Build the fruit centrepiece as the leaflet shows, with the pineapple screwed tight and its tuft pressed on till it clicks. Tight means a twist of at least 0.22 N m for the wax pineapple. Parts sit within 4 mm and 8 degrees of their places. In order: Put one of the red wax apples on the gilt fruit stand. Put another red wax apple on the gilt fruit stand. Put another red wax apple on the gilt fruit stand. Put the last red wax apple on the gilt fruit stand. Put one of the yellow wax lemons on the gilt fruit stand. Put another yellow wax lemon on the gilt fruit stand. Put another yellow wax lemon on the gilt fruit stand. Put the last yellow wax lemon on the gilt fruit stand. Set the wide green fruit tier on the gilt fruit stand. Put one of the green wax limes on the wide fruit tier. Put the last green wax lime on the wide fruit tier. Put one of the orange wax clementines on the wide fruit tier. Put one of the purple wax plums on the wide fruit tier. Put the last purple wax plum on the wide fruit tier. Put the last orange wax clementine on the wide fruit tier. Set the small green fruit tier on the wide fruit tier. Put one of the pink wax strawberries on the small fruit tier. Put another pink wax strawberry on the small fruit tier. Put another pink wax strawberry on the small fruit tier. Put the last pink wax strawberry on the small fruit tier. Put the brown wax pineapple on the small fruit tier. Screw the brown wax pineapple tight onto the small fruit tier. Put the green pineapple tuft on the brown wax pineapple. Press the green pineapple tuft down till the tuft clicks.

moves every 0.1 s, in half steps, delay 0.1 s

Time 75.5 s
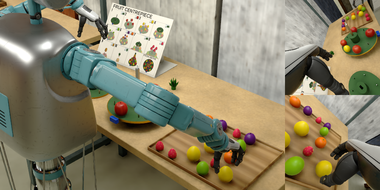C530 R567745540500600500583500556064t515507624i522586625m504586625e507649487 L440690702501600500402501519096t515512623i521394624m504394625e351668698

R500542500
R500522502
hold
R500500500
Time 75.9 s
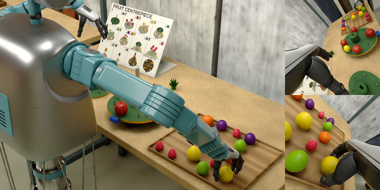C530 R567752539500600500583499556064t515507624i522586625m504586625e511653491 L440690702501600500402501519096t515512623i521394624m504394625e352668698

hold
Rt500503500i500497500m500497500
Rt500505500i500494500m500495500
hold
Rt500505500i500495500m500495500
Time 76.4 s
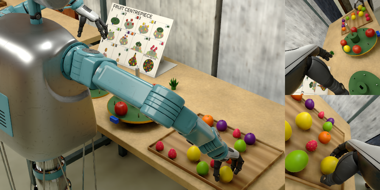C530 R567752539500600500583499556058t515510624i522582625m504583625e511653491 L440690702501600500402501519096t515512623i521394624m504394625e352668698

Rt500504500i500495500m500495500
Rt500504500i500495500m500495500
Rt500504500i500495500m500495500
Rt500504500i500495500m500495500
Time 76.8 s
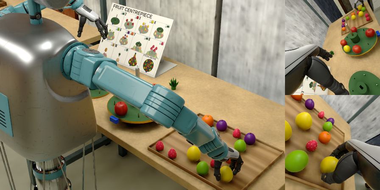C530 R567752539500600500583499556047t515515624i522576625m504577625e511653491 L440690702501600500402501519096t515512623i521394624m504394625e352668698

Rt500499500i499500500m500495500
Rm500495500
Rt500505500i499497500m500499500
Rt501517498i500490499m500497499
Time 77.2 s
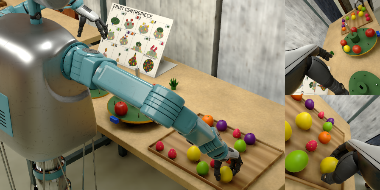C530 R567752539501600500583499556046t515513625i521576625m504573625e511653491 L440690702501600500402501519096t515512623i521394624m504394625e352668698

Rt502527495i500484497m500495498
R500498500t502528493i500483496m501493497
R500484502t502528493i499481495m501490497
R500466502
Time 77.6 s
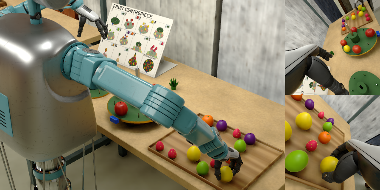C530 R567752539500600500583499556042t515517624i521575626m504574625e511653491 L440690702501600500402501519096t515512623i521394624m504394625e351668698

R500450500
R498438500
R493428510500502500500e470480474
R484424523e468486474
